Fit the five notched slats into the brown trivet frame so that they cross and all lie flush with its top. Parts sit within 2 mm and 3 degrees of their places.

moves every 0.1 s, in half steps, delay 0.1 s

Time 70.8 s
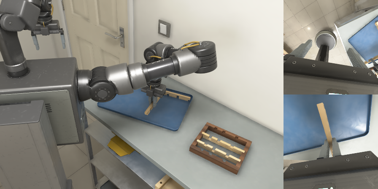C539 R517716493500600500588500453011e557622455 L395654526500600500599500512110e346568481

R586496444502506500500
R583498441500506500500
R583498439500506500500
R583498437500506500500
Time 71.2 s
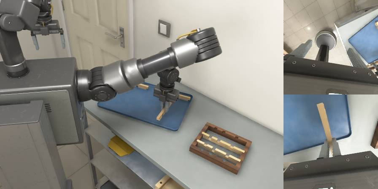C539 R533715483500600500587501450011e553604442 L395654526500600500599500512110e346568481

R583498437500506498500
R584500437500506498500
R583502439500506500500
R583502439
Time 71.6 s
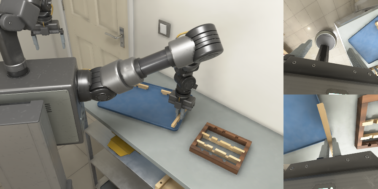C539 R549715471500600500585500447011e550597432 L395654526500600500599500512110e346568481

R581506439500504500500
R581510439500504498500
R581520439500504498500
R577528440
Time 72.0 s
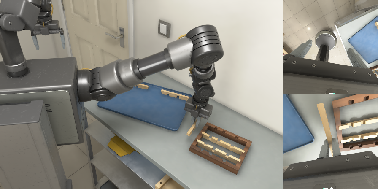C539 R566717459499600501583501444011e549596425 L395654526500600500599500512110e346568481

R561532452500502500500
R542526468
R521514485
R507504496
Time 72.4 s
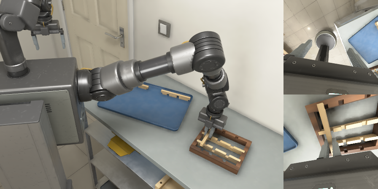C539 R579722449499600501582501443011e551601424 L395654526500600500599500512110e346568481

hold
hold
hold
R498502500
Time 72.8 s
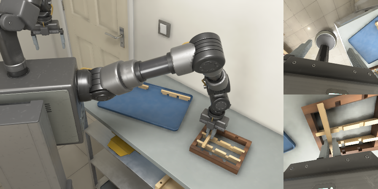C539 R580723449500600500582501443011e551602424 L395654526500600500599500512110e346568481

R498506500
R496508501
R496510501
R498510500
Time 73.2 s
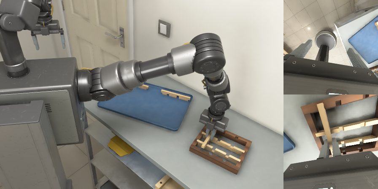C539 R579724449500600500582501443011e552602424 L395654526500600500599500512110e346568481

R500510500
R500510500
R500510500
R500508500
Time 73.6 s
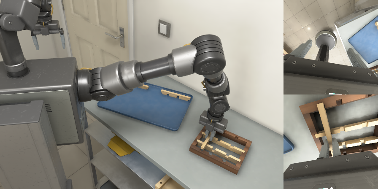C539 R579726449500600500582501443011e552604425 L395654526500600500599500512110e346568481

R500504500
R500502500
hold
hold
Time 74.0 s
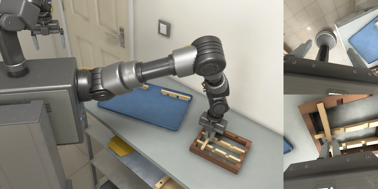C539 R579727449500600500582501443011e553605425 L395654526500600500599500512110e346568481

hold
R498500500
hold
R500502500
R500504500
hold
R498502500
R498504500
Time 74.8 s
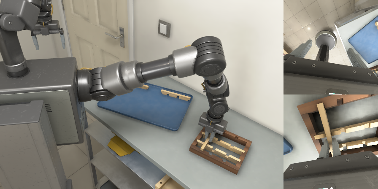C539 R579728449500600500582501443011e553605426 L395654526500600500599500512110e346568481

hold
R500504500498500500500
R500506500
R500508500
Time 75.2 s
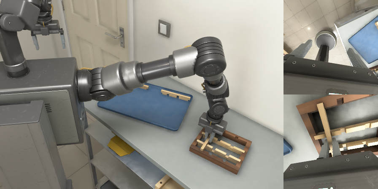C539 R579729449500600500582500443011e553606426 L395654526500600500599500512110e346568481

R500508500
R500506500
R500506500
R498506500
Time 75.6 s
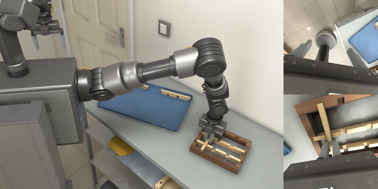C539 R579731449500600500582500443011e554607427 L395654526500600500599500512110e346568481

hold
R500500500
hold
hold
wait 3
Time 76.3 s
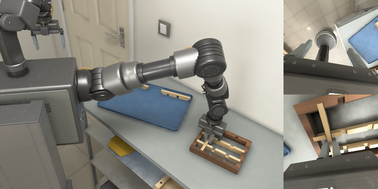C539 R579731449500600500582500443011e554608427 L395654526500600500599500512110e346568481

R498502500
hold
R498504500
R498506500
hold
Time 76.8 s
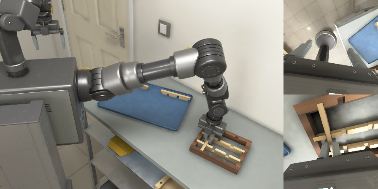C539 R579731449500600500582500443011e554608427 L395654526500600500599500512110e346568481

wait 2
R498502500
R498500498500500502514
R498500498500500502513
hold
R498500500498500500500
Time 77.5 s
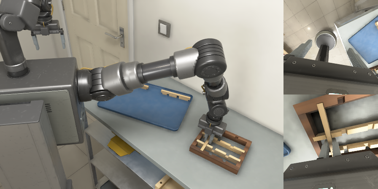C539 R579731449500600501582501443011e554608426 L395654526500600500599500512110e346568481

hold
hold
hold
hold
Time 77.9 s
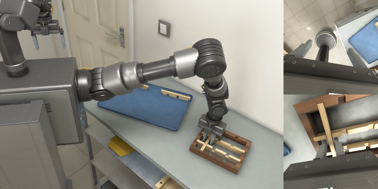C539 R579732449500600500582500443024e554608427 L395654526500600500599500512110e346568481

R500476498
R498450500
R492428510500504500500
R479424525500510500500
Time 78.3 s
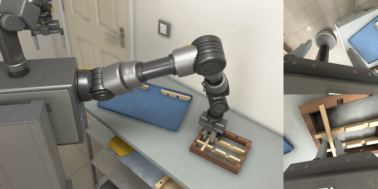C539 R579727449500600500582500443024e553605426 L395654526500600500599500512110e346568481

R462444551500520500500
R445470575500528500500
R434490590500534500500
R433498594500534500500
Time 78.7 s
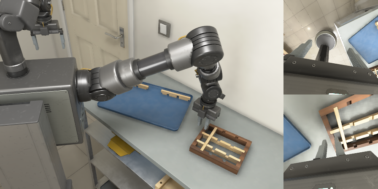C539 R571716461500600500572500431024e549597426 L394654526500600500599500512110e346568481

R434500590500534500500
R434498590500534502503
R433496588500534502500
R434498590500534500504
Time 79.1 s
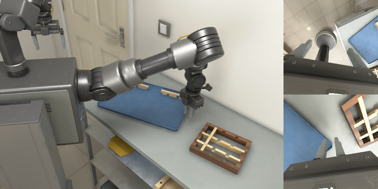C539 R557715479500600500554500416026e552601434 L395654526500600500599500512110e346568481

R430500593500534500500
R432500591500534500500
R433498588500534500500e521580559
R438498583502532500500e519600559
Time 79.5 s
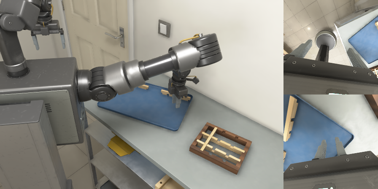C539 R544715497500600500533500405028e555610445 L395654526500600500599500512110e346568481

R454498561502524500500e514594546
R471498537500514500503e509578531
R483498524500508500500e505558521
R484500522500508500500e501546522
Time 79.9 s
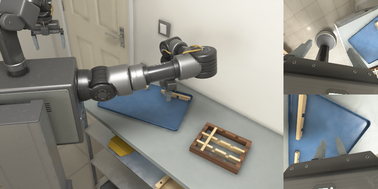C539 R536715508500600500518500402031e558628454 L395654526500600500599500512110e346568481

R486500519500510500500e498520521
R486502519500508500500e495498524
R485498524502508500500e489466527
R481500525500508500500
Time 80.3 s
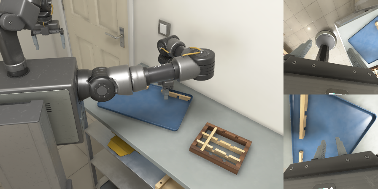C539 R533715512500600500512500401031e558633459 L395654526500600500599500512110e346568481

R470496541500514500500e468416560
R450496564500524500500e449408593
R436500583502530500500e436426610
R430504591502534502500
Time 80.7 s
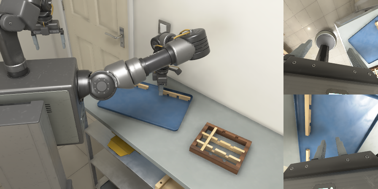C539 R526715521501600500500500400031e552618471 L395654526500600500599500512110e346568481

R432502591500534502500
R433500586500532502500
R431500587502532502500
R431500587502532502500
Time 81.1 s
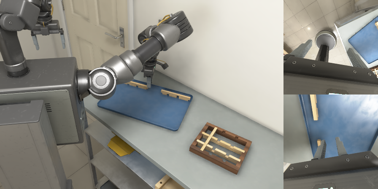C539 R512715539500600499478500403031e537611492 L395654526500600500599500512110e346568481

R429508587502528500500
R430516583500524500500
R439524567500516500500
R453526547
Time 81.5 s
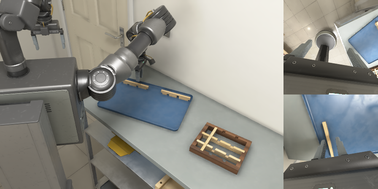C539 R498718556500600500460500409031e522611508 L395654526500600500599500512110e346568481

R475520524
R490508508
hold
hold
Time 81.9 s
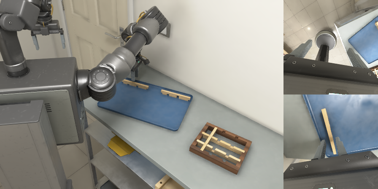C539 R493721560500600500458500409031e515615514 L395654526500600500599500512110e346568481

hold
R497516503
R495532505
R495546503e474514520
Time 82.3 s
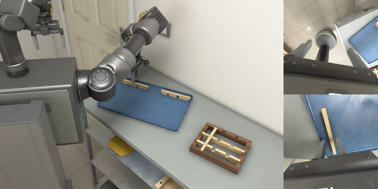C539 R493723561500600500458500409031e515615515 L395654526500600500599500512110e346568481

R497548505e458498523
R498542500e456492522
R500526498e467492515
R500512498e485494505
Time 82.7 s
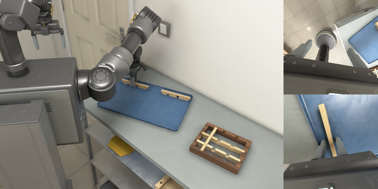C539 R492732561500600500458500409031e508616519 L395654526500600500599500512110e346568481

Re496498501
hold
R500500500500500502469
hold
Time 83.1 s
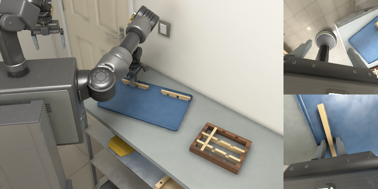C539 R492733561500600500458500409031e506616520 L395654526500600500599500512110e346568481

hold
hold
hold
hold
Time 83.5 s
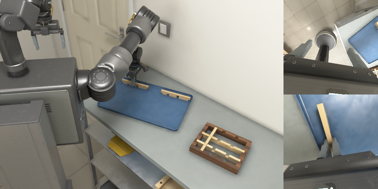C539 R492733561500600500458500409011e506616520 L395654526500600500599500512110e346568481

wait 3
R500478500
R502454500e513474485
R505428495500498498500e525462474
R511420483500494498500e537460463
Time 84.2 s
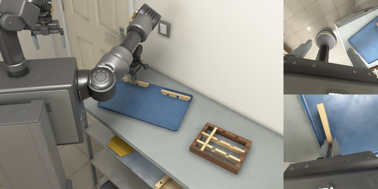C539 R492727561500600500458500409011e507613518 L395654526500600500599500512110e346568481

R528438461500484500500e549462454
R550468436498476500500e562472446
R563488423498472500500
R566496418498470500500
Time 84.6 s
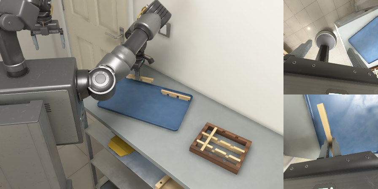C539 R499716552500600500470500405011e517606509 L394654526500600500599500512110e346568481

R566498418500470500500
R562498417500470500500
R562496417500470498500
R561494415498472498500
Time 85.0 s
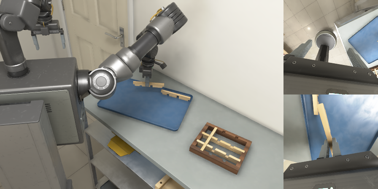C539 R512716536499600500490500400011e531604496 L395654526500600500599500512110e346568481

R563494415498470498500
R566496416500470500500
R566498418500470500500
R564498419500470498500e542504411
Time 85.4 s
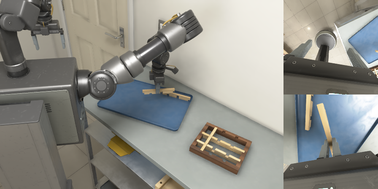C539 R525715519500600500511500401011e543604478 L395654526500600500599500512110e346568481

R563498415498470498500e528492414
R562496417498470498500e519484418
R563496415498470498500e506472425
R566494416500470498500e498460433
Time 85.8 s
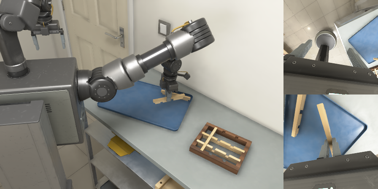C539 R538715503500600500532500405011e550604461 L395654526500600500599500512110e346568481

R568498416500472500500e493460438
R566500418500472500500
R566502416500472500500
R564500417500470498500
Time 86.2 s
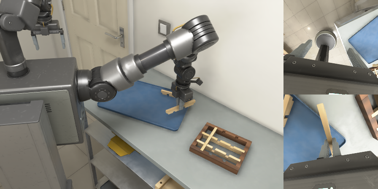C539 R551715486500600500550500413011e549597448 L395654526500600500599500512110e346568481

R564498417500470498500
R562498417500472498500
R564500417498472500500
R566500416498472500500
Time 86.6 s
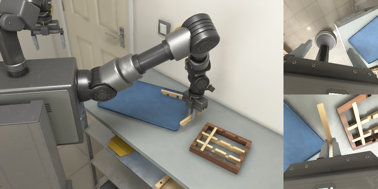C539 R564715470501600500566499425011e548593439 L395654526500600500599500512110e346568481

R566502418500474500500
R565504420500476498500
R567514424500480498500
R569524430500484500500
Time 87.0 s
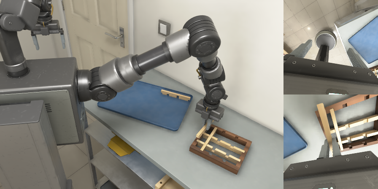C539 R577715454501600499578499438011e547592434 L395654526500600500599500512110e346568481

R556528447500490500500
R541526464
R521514485
hold
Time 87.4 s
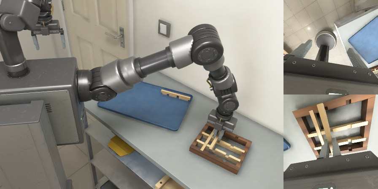C539 R587721444500600500582499443011e550598432 L395654526500600500599500512110e346568481

R498498500
hold
hold
R500502500
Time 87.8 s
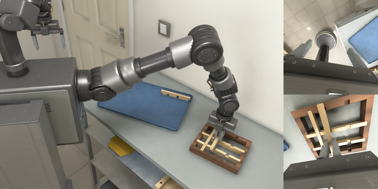C539 R587721444501600499582499443011e551599432 L395654526500600500599500512110e346568481

R500506498
R500510498500500502500
R500512498
R500512498
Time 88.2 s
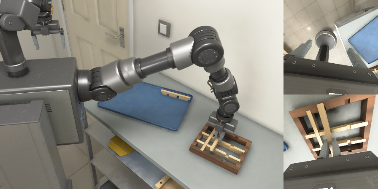C539 R588722444500600500582500443011e551600432 L395654526500600500599500512110e346568481

R500512498
R500512498
R500512498
R500512498
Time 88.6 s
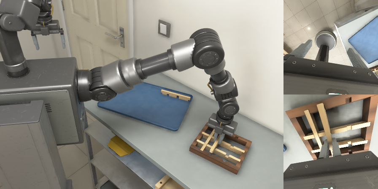C539 R588725443500600500582500443011e552602432 L395654526500600500599500512110e346568481

R498512500
R498510500
R500508500
R502504500502500500500
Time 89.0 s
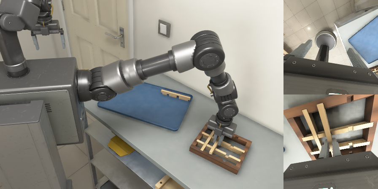C539 R588727443500600500582500443011e553604432 L395654526500600500599500512110e346568481

hold
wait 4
R498500500
hold
R498502500
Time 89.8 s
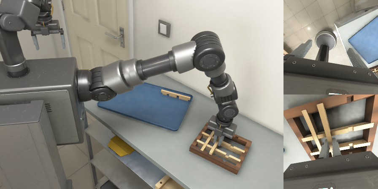C539 R588728443500600500582500443011e553604432 L395654526500600500599500512110e346568481

R500504500
R500504500
R500504500
R500506500
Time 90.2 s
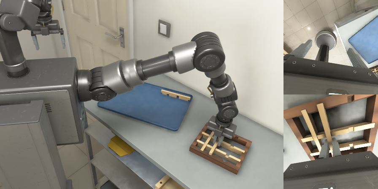C539 R588729443500600500582500443011e553605432 L395654526500600500599500512110e346568481

R500508500
R500508500
R500506500
R498506500
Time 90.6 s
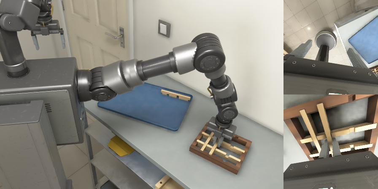C539 R588730443500600500582500443011e554606433 L395654526500600500599500512110e346568481

R500506500
R500506500
R500504500
R500502500
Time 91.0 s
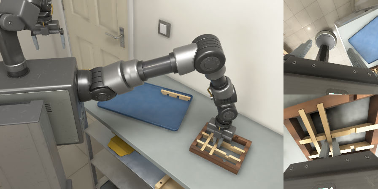C539 R588731443500600500582500443011e554607433 L395654526500600500599500512110e346568481

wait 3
R500502500
R500504500
R500506500
hold
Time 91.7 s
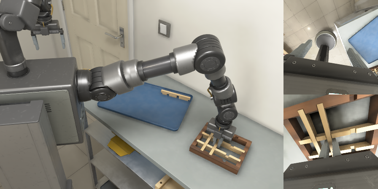C539 R588732443500600500582500443011e555608433 L395654526500600500599500512110e346568481

R500506498
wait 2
R500504498
R500502498500500500514
R500500498500500500513
hold
R498500500
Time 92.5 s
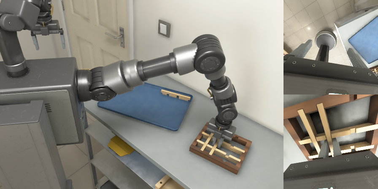C539 R588732443500600500582500442020e555608433 L395654526500600500599500512110e346568481

hold
hold
hold
hold
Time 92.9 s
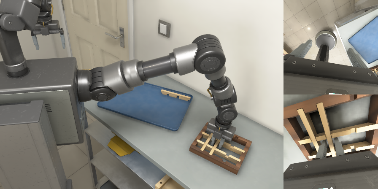C539 R587732443500600500582500442024e555608433 L395654526500600500599500512110e346568481

R502476498
R500452500500502500500
R498426509500506500500
R491422523500510500500
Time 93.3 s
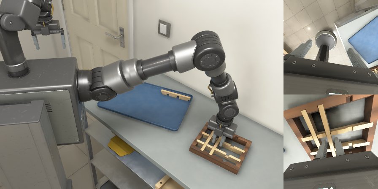C539 R588726443500600500581500442024e553604432 L395654526500600500599500512110e346568481

R484440547500522500500
R475470571500532500500
R470492586500538502500
R472498586500540500503
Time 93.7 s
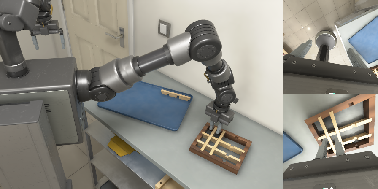C539 R584716454500600500571500429024e549596433 L394654526500600500599500512110e346568481

R469498584500540500500
R467498583500540500500
R467496583500540500500
R467496585502540500500
